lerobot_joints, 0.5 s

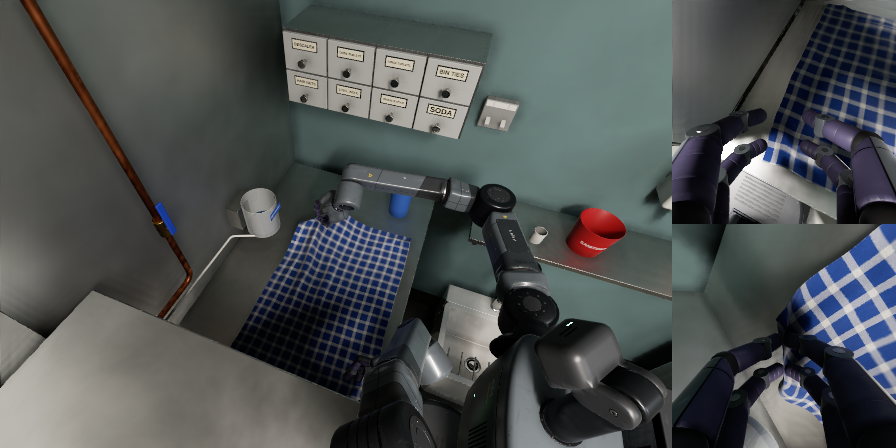R joints 77 79 -76 89 -118 69 51, 700 -555 100, 45 -33 -83, -67 49 -56, 0, tips 22 -10 177, 22 8 177, -22 9 177, -22 -9 178. L joints 138 -5 -121 124 -88 69 52, 391 -21 61, 56 25 -79, 38 -92 -2, 44, tips 22 32 176, 22 -31 176, -22 -32 176, -22 32 176. Torso joints 642. Camera 364 235 1078, 22 -60 -77, -93 -36 1
{"right_j1.pos": 77.2, "right_j2.pos": 78.6, "right_j3.pos": -75.6, "right_j4.pos": 89.3, "right_j5.pos": -118.1, "right_j6.pos": 69.1, "right_j7.pos": 50.6, "right_grip.pos": 0, "right_thumb_x.pos": 21.8, "right_thumb_y.pos": -9.9, "right_thumb_z.pos": 177.2, "right_index_x.pos": 22.1, "right_index_y.pos": 7.8, "right_index_z.pos": 177.4, "right_middle_x.pos": -22.1, "right_middle_y.pos": 9.2, "right_middle_z.pos": 177.3, "right_ring_x.pos": -22.1, "right_ring_y.pos": -9.1, "right_ring_z.pos": 177.5, "left_j1.pos": 137.7, "left_j2.pos": -5.2, "left_j3.pos": -120.6, "left_j4.pos": 124.2, "left_j5.pos": -88.1, "left_j6.pos": 68.6, "left_j7.pos": 51.5, "left_grip.pos": 29, "left_thumb_x.pos": 22.4, "left_thumb_y.pos": 31.7, "left_thumb_z.pos": 175.8, "left_index_x.pos": 22.1, "left_index_y.pos": -31.3, "left_index_z.pos": 176.1, "left_middle_x.pos": -22.1, "left_middle_y.pos": -31.7, "left_middle_z.pos": 175.8, "left_ring_x.pos": -22.1, "left_ring_y.pos": 31.6, "left_ring_z.pos": 175.9, "t1.pos": 642.1}

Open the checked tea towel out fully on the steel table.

{"right_j1.pos": 73.5, "right_j2.pos": 81.9, "right_j3.pos": -77.6, "right_j4.pos": 98.1, "right_j5.pos": -129.9, "right_j6.pos": 62.7, "right_j7.pos": 62.4, "right_grip.pos": 0, "right_thumb_x.pos": 21.8, "right_thumb_y.pos": 17.8, "right_thumb_z.pos": 162.3, "right_index_x.pos": 22.1, "right_index_y.pos": -30.9, "right_index_z.pos": 153.8, "right_middle_x.pos": -22.1, "right_middle_y.pos": -30.2, "right_middle_z.pos": 153.6, "right_ring_x.pos": -22.1, "right_ring_y.pos": 29.8, "right_ring_z.pos": 153.6, "left_j1.pos": 137.7, "left_j2.pos": -5.2, "left_j3.pos": -120.6, "left_j4.pos": 124.2, "left_j5.pos": -88.1, "left_j6.pos": 68.6, "left_j7.pos": 51.5, "left_grip.pos": 29, "left_thumb_x.pos": 22.4, "left_thumb_y.pos": 31.8, "left_thumb_z.pos": 175.8, "left_index_x.pos": 22.1, "left_index_y.pos": -31.6, "left_index_z.pos": 176.2, "left_middle_x.pos": -22.1, "left_middle_y.pos": -31.5, "left_middle_z.pos": 175.9, "left_ring_x.pos": -22.1, "left_ring_y.pos": 31.7, "left_ring_z.pos": 176.4, "t1.pos": 642.1}
